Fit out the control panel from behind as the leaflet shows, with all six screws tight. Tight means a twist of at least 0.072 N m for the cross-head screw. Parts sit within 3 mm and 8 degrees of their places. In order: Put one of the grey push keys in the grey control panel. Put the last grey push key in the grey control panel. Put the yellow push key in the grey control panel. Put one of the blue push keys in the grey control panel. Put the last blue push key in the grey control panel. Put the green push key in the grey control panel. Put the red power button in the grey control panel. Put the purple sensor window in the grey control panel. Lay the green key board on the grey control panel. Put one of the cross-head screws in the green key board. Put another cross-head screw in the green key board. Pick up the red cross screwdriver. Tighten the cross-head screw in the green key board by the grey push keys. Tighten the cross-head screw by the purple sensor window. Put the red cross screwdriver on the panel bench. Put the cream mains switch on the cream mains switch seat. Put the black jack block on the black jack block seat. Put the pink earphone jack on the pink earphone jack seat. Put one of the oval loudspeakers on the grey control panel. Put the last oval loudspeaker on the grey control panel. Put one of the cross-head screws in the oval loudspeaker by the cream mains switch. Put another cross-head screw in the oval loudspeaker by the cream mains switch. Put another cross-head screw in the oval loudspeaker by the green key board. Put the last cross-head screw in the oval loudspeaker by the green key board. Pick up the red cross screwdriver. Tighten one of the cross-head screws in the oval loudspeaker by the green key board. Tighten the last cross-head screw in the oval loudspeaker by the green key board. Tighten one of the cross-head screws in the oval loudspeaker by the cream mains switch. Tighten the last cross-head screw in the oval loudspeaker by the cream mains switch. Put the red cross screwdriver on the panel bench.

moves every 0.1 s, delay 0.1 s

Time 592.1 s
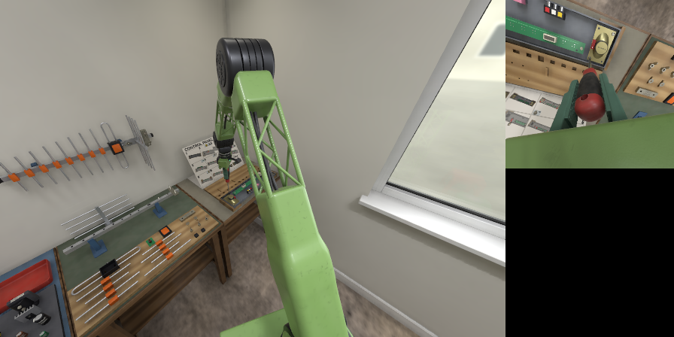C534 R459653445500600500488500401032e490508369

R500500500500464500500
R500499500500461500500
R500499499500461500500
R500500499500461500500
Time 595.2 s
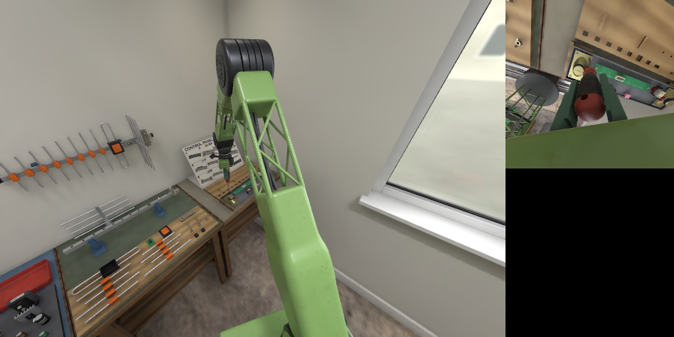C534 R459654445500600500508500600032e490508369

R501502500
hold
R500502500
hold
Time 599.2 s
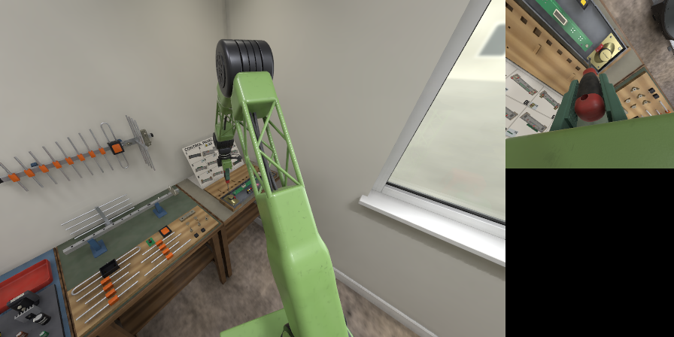C534 R459654445500600500523500403032e490509370

R500504500500527500500
R501502500500524500500
R500500500500512500500
R499499500500501499500
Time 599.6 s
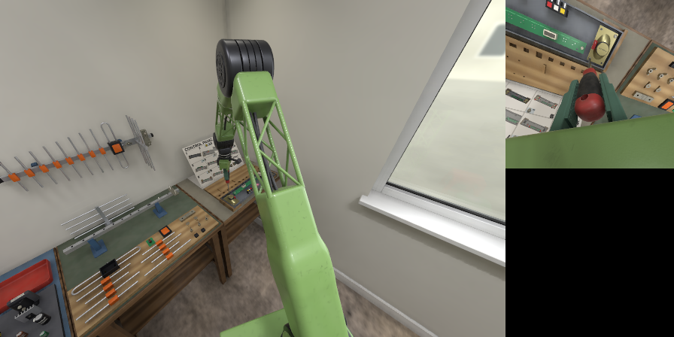C534 R459654445500600500489500401032e490509370

R499499500500496499500
R500499500500496500500
R500498500
R500497500
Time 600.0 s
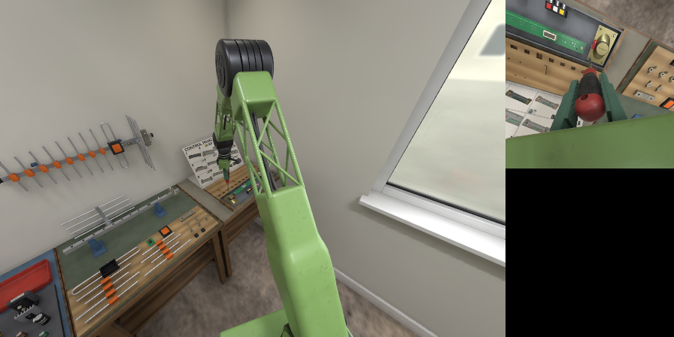C534 R459654445501600500492500400032e490509369

hold
R500498500
hold
hold
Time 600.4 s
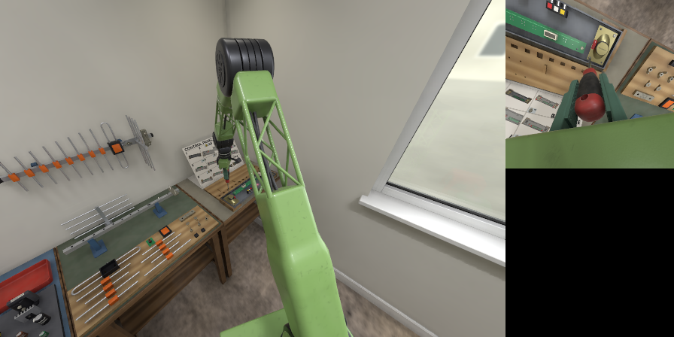C534 R459653445501600500492500400032e490508369

hold
hold
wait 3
R500499500500496500500
R500499500500481500500
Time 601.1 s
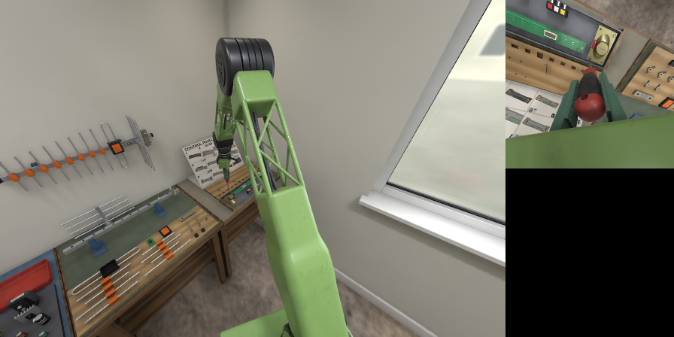C534 R459653445501600500494500400032e490508369

R500500500500467500500
R500500499500462500500
R500500501499461500500
R500500501499461500500
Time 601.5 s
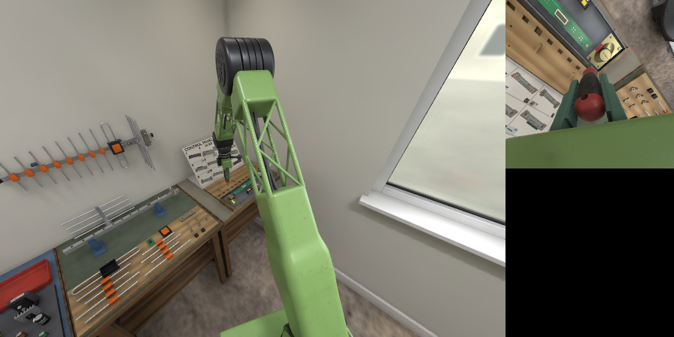C534 R459653445500600500548500412032e490508369

R500501500500461500500
R500499499500461500500
R500499499500461500500
R500500500500461500500
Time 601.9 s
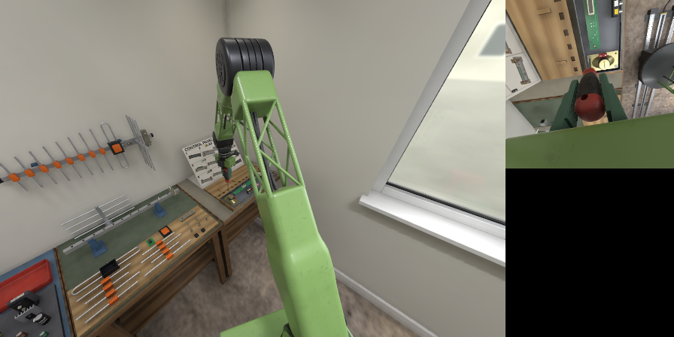C534 R459653445500600500589500455032e490508369

R500500500500460500500
R500500501499460500500
R500500500499461500500
R500500499500461500500
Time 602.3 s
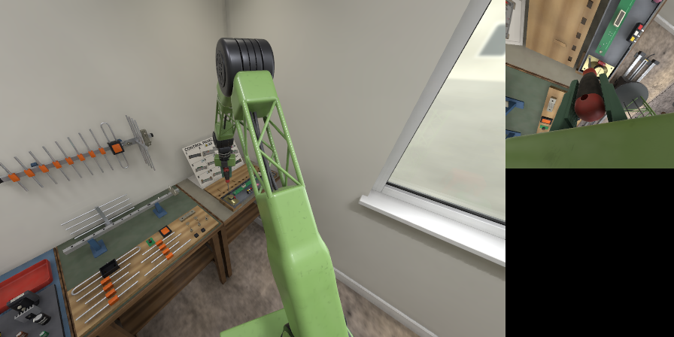C534 R459653445500600499599500515032e490508369

R500500500500461500500
R500500500500461500500
R500500500500460500500
R500499500500460500500
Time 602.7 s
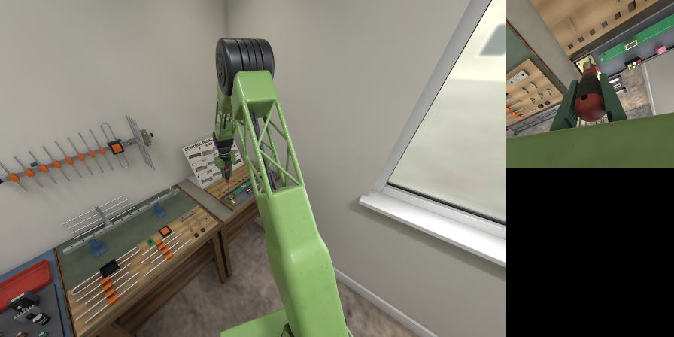C534 R459653445500600500572500569032e490508369

R501500500500461500500
R501500500500461500500
R500499500500461500500
R500500499500464500500
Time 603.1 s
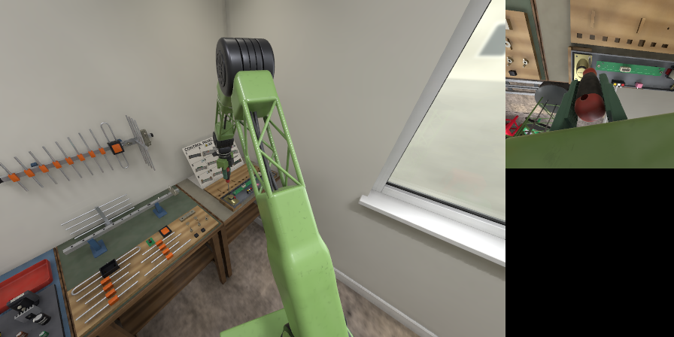C534 R459653445500600500520500598032e490508369

R500500499500479500500
hold
hold
hold
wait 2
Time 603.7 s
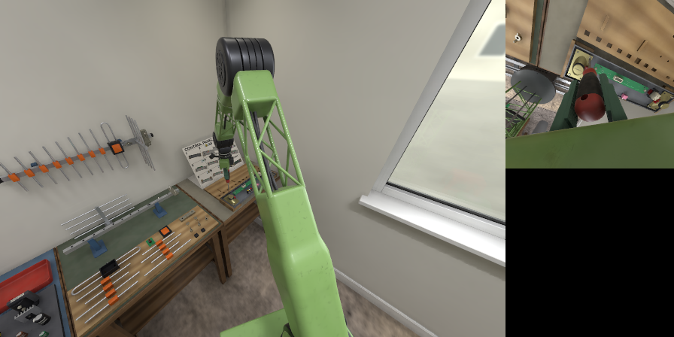C534 R459653444500600500502500600032e490508369

R500501500
R500502500
R500502500
R500502500
R500502500
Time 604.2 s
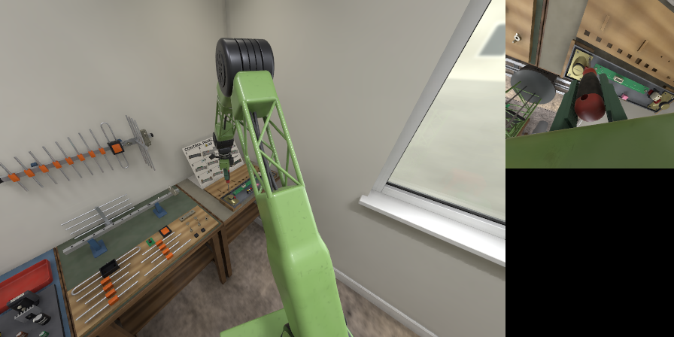C534 R459654445500600500502500600032e490508369

R500502500
R500502500
R500502501499499500500
hold
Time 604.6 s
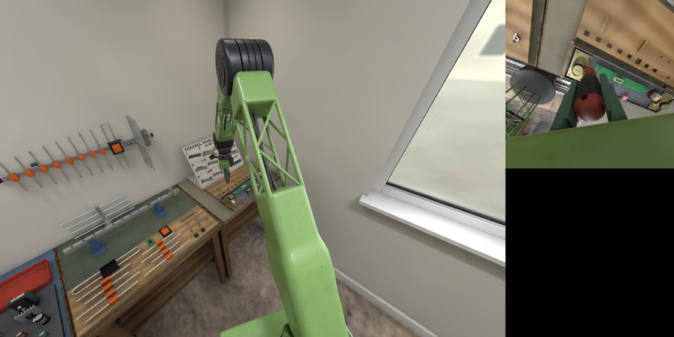C534 R459654445500600500501500600032e490509370

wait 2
R500502500
hold
R500503500
hold
R500504500500503500500
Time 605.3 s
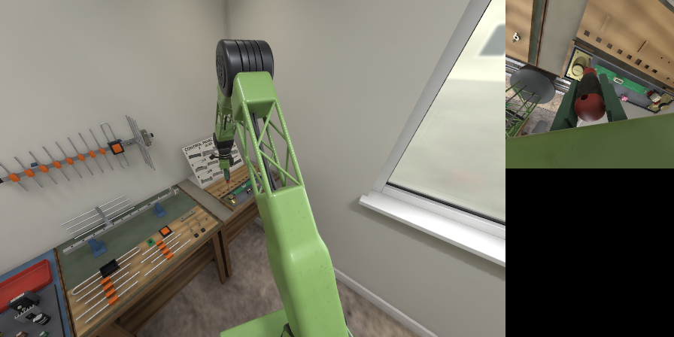C534 R459654445500600500501500600032e490509370

R500504500500513500500
R500504500500522500500
R500503500500525500500
R500503500500526500500
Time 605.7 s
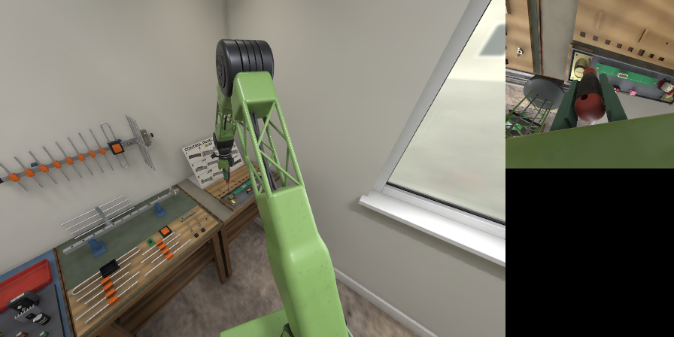C534 R459654445500600500528500596032e490509370

R500504500500526500500
R500504500500526500500
R500504500500527500500
R500503500500527500500
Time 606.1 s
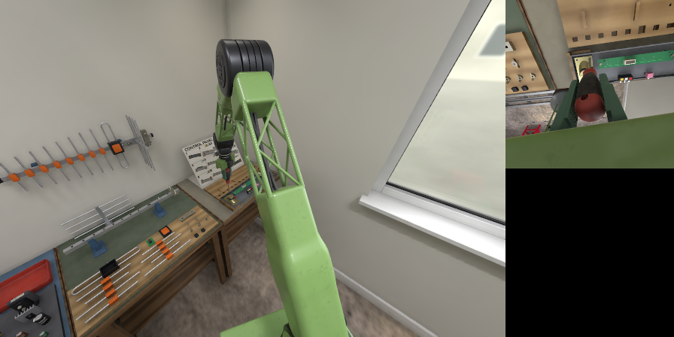C534 R459654445500600500564500577032e490509370

R500503500500526500500
R500504500500526500500
R500504500500526500500
R500504500500526500500
